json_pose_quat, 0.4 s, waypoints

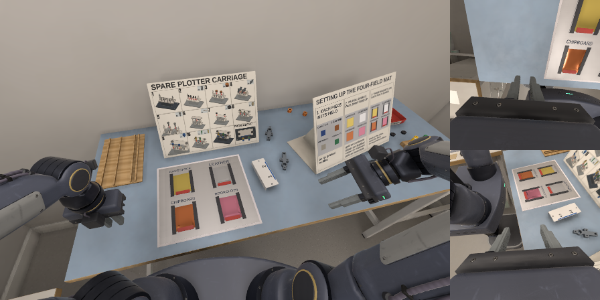R 294 -306 170, -1 73 -68, 100 0 -1, 65. L 259 283 133, 0 0 -100, 16 -99 0, 20. Base. Head -3 50. Camera 48 -4 664, 64 -3 -77, -5 -100 0
{"right": {"position": [0.294, -0.306, 0.170], "rotation": [0.285, -0.649, -0.647, -0.280], "gripper": 0.065}, "left": {"position": [0.259, 0.283, 0.133], "rotation": [0.001, 0.997, 0.082, 0.001], "gripper": 0.020}, "base": [0.000, 0.000, 0.000], "head": [-0.054, 0.871]}

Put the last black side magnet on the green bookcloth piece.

{"done": true}
